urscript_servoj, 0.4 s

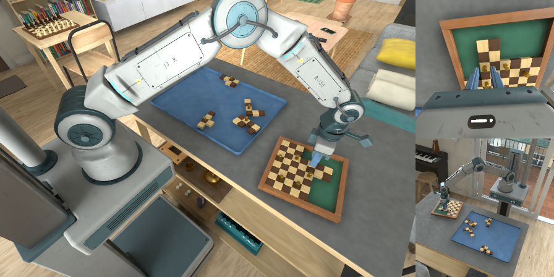R joints 34 58 -17 77 20 48 22, 501 -435 53, 0 0 -100, -98 -18 0, 26. Torso joints 580. Base. Camera -40 -448 637, 50 44 -74, 64 -77 -3
servoj([0.6015, 1.0097, -0.3009, 1.3384, 0.3433, 0.8426, 0.3872])
rq_move(194)
set_torso([0.580])
set_base([0.000, 0.000, 0.0000])

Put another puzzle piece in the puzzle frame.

servoj([0.5396, 0.9326, -0.2911, 1.3985, 0.3119, 0.8538, 0.3644])
set_base([0.000, 0.000, 0.0001])
